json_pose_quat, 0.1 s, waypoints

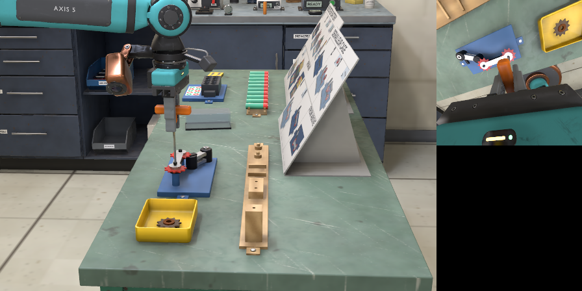R 605 126 147, 0 0 -100, -15 -99 0, 16. Camera 786 -1182 556, -6 94 -33, 100 6 -1
{"arm": {"position": [0.605, 0.126, 0.147], "rotation": [0.001, 0.997, -0.074, 0.000], "gripper": 0.016}}

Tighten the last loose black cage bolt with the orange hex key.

{"arm": {"position": [0.605, 0.127, 0.158], "rotation": [0.001, 0.997, -0.082, 0.002], "gripper": 0.000}}
